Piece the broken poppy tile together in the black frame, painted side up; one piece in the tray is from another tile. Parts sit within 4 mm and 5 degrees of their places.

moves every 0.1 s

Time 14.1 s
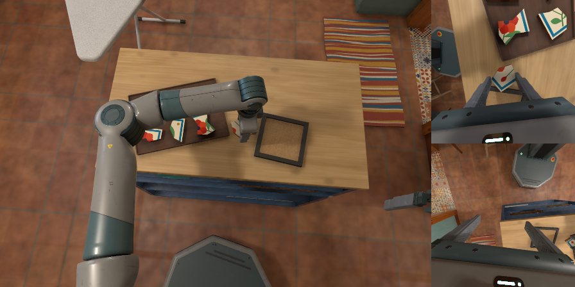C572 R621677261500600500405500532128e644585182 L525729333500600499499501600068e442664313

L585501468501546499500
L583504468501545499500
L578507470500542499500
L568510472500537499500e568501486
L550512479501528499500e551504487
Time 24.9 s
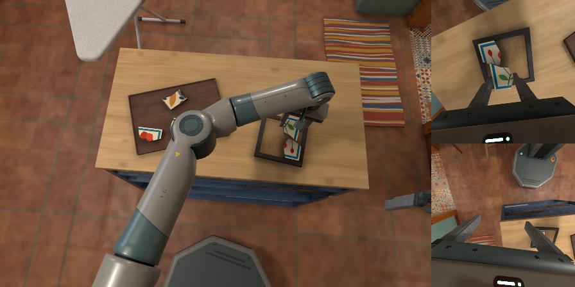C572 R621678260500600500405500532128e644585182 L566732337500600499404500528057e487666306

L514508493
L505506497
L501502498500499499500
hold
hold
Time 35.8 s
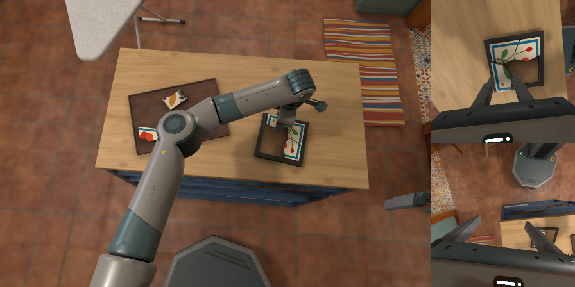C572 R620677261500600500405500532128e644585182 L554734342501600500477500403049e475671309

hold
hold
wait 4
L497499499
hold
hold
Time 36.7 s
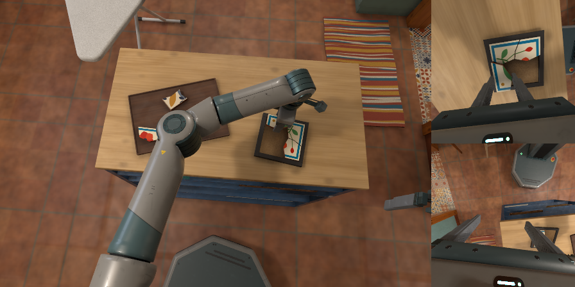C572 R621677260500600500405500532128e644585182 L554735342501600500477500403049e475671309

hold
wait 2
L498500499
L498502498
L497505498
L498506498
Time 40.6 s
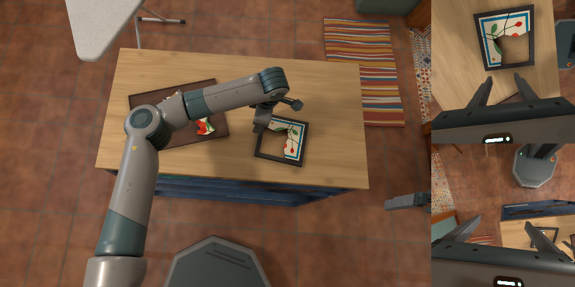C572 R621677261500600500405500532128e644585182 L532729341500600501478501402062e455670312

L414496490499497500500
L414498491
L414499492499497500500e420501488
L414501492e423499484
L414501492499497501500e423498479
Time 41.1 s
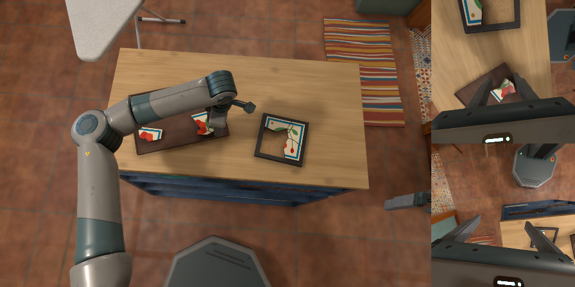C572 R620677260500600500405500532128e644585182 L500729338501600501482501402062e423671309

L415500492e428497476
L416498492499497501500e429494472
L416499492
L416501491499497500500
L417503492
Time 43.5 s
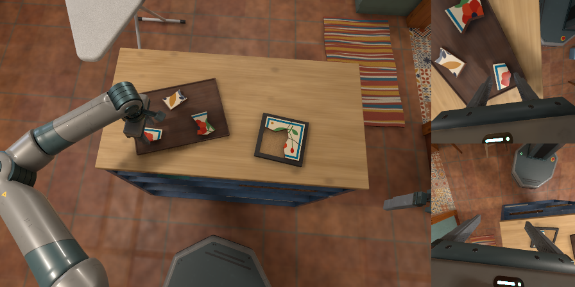C572 R620677261500600500405500532128e644585182 L440735332500600500488500401062e373668281

L500510499
L500512499
L500512499
L500511499
L500507499
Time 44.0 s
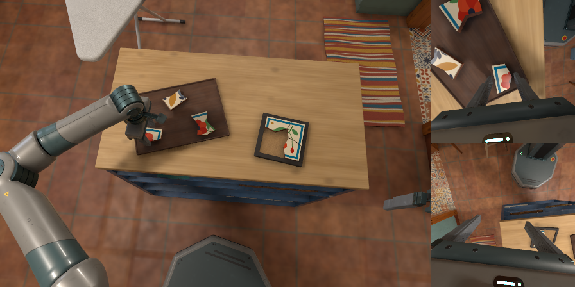C572 R620677261500600500405500532128e644585182 L440740332500600500488500401062e373669281

L499505499500500500483
hold
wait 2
L499500499500500500494
L500495499
L500489499
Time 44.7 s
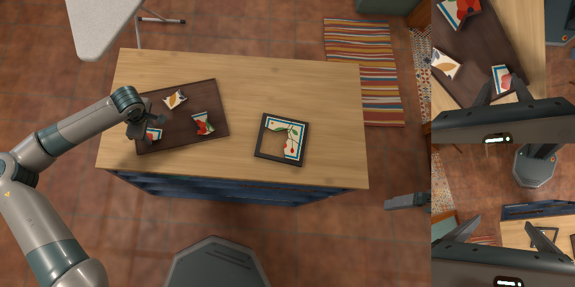C572 R620677261500600500405500532128e644585182 L440740332500600500488500401049e373670280

L503480499500502500500e501491503
L508474498500507500500
L522472496500518500500
L537474495500531500500
L552480493500544500500
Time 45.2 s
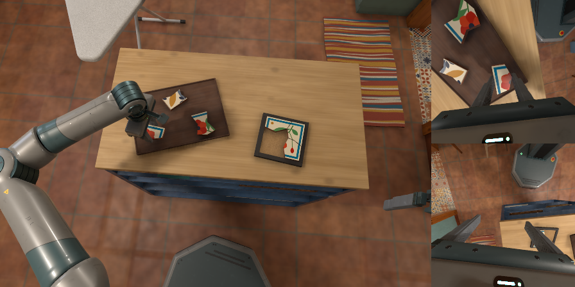C572 R620677260500600500405500532128e644585182 L445732332500600500473500404049e375667283

L562487492500553500500
L568493492500558500500
L570496492500560500500e551504535
L572497492500561500500
L572497492500561499500
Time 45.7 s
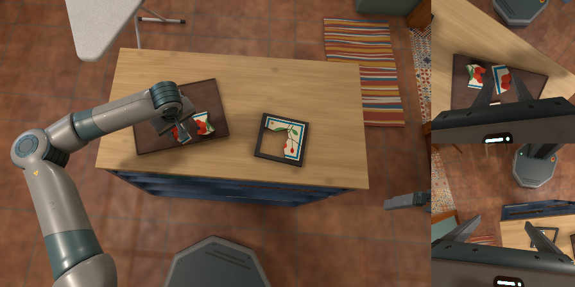C572 R620677261500600500405500532128e644585182 L470729330500600500414500449049e393669297

L571498491500561499500
L570498490500561499500
L570499489501561500500
L570498489501562500500e565497522
L571498489501562500500
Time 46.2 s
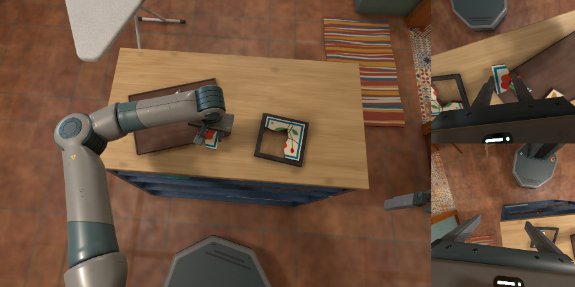C572 R620677261500600500405500532128e644585182 L498729327500600500404500529049e416670307

L571498489500562499500
L570498490500562499500
L569499491500561499500
L570502491501561499500
L571505492501561499500
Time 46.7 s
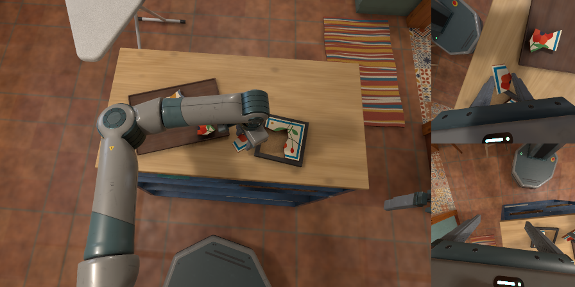C572 R621677261500600500405500532128e644585182 L526729324500600499457501590049e442668312

L566508492501557499500e566497499
L557510492501550500500
L541511493501537499500
L525511495501524499500
L512509497500513499500
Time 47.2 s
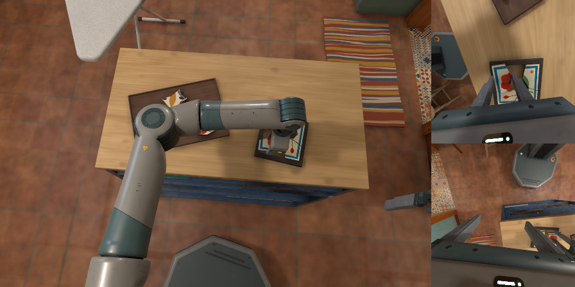C572 R621678260500600500405500532128e644585182 L547733322499600500518500598049e462668312

L504506499
hold
hold
hold
L499499499
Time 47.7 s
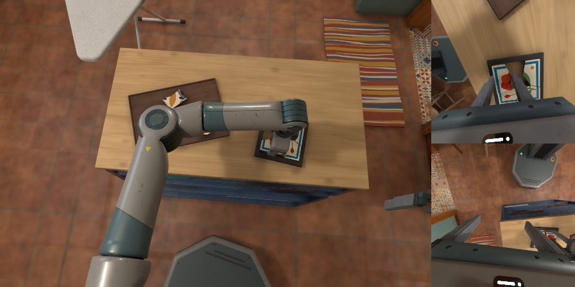C572 R621677260500600500405500532128e644585182 L548735321500600500523500597049e464669311

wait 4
L498498499
hold
hold
L498499499
hold
hold
hold
L499500499500501500500
L499501499
L499503499
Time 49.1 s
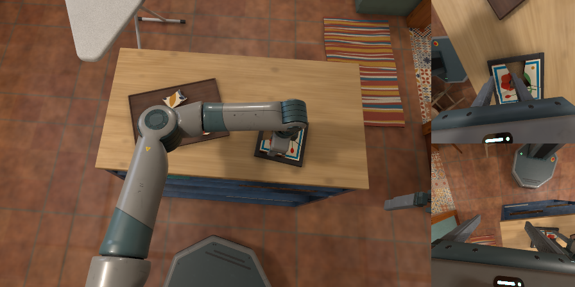C572 R621677260500600500405500532128e644585182 L548735321500600500524500597049e463669311

L500505499
L501505499
L501505499
L500505499
L500505499
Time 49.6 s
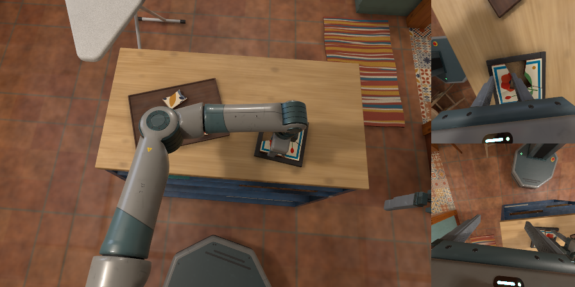C572 R621677260500600500405500532128e644585182 L549738321500600500524501597049e464671311

L499505499
L498504499
hold
L497501499
hold
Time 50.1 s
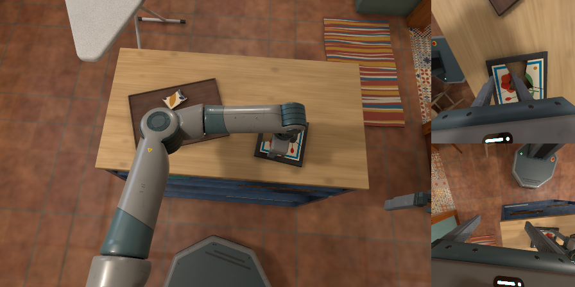C572 R621677260500600500405500532128e644585182 L549739321500600500524500597049e464672311

hold
L497500499501500500514
L497500499501500500505
hold
hold
L498499499
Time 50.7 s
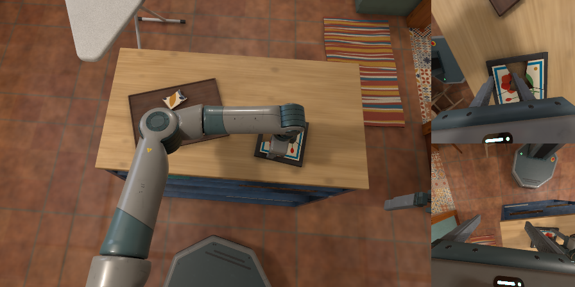C572 R621677260500600500405500532128e644585182 L548740321500600500524500597054e463672311

hold
L500496500
L499490500
L497485500
L493480501500499500500
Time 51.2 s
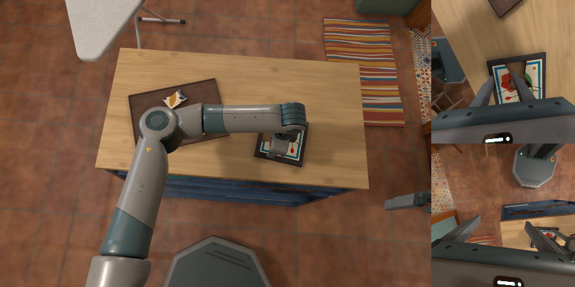C572 R621677261500600500405500532128e644585182 L548737321500600500524500597054e463671311

L482479505500496500512
L467478512500492500500
L449481519500487500517
L433485525499484500500e442491504
L423490528499481500511
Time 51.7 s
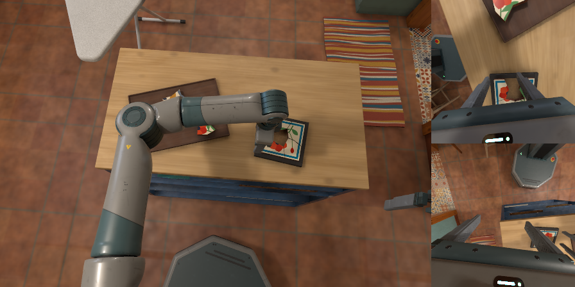C572 R621677260500600500405500532128e644585182 L532730327500600500510500599088e451667313

L419493530500480500500
L418497529500479500511
L418500528500479500500
L420505527500480500500
L426509525500482501500e444502485
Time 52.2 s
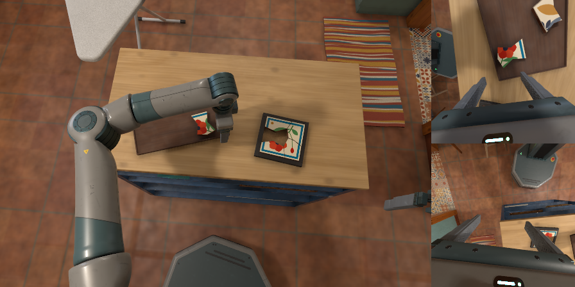C572 R621677260500600500405500532128e644585182 L504730337501600500485500599099e423667310

L439511520500486501500e457501487
L457512513500490501500
L475510507
L488507503500497500500
L495504501
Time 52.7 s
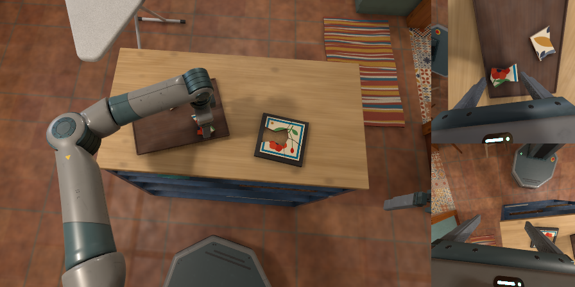C572 R620677261500600500405500532128e644585182 L487734343500600500472500596099e410668306

hold
hold
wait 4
L500499499
L501499499
hold
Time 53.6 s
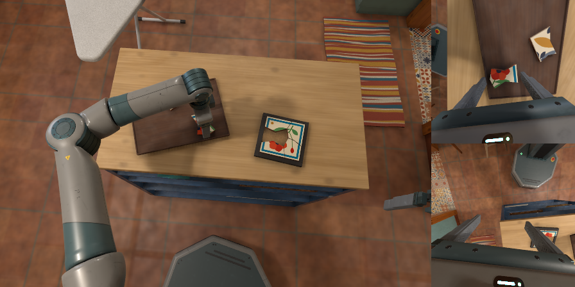C572 R620677261500600500405500532128e644585182 L487735343500600500471500596099e410668305

hold
hold
L500502499
L501505499
L501509499
L501511499
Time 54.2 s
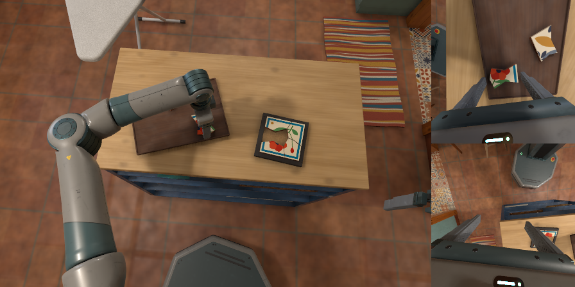C572 R620677261500600500405500532128e644585182 L487736343500600500471500596099e410669305

L501511500
L500509500
L500507500
hold
hold
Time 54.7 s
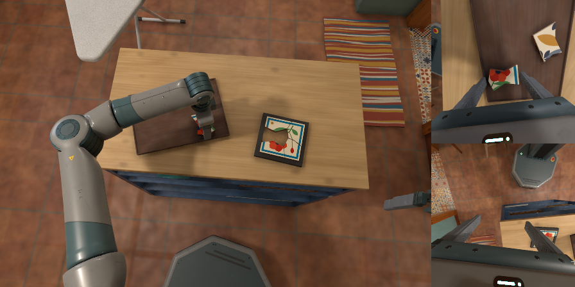C572 R620677261500600500405500532128e644585182 L487740343500600500471500596099e411671305

hold
hold
L499499499500500500483
hold
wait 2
L500498499500500500494
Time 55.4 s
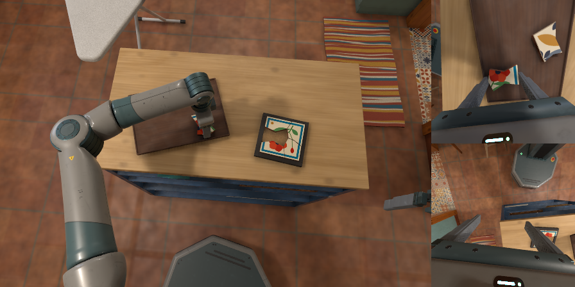C572 R620677261500600500405500532128e644585182 L487740343500600500471500596086e411671305

L499493499
L500487498
L503480498500499500500
L509475497500496500500
L525473494500488500500
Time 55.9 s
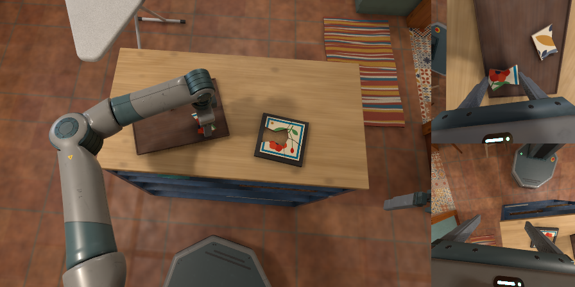C572 R620677261500600500405500532128e644585182 L489734343500600500469500595086e411669306

L543473491500480500500
L563478488500471500500e555493516
L577485485500466500500e569497516
L584493483500462500500e578498514
L587498482500461500500
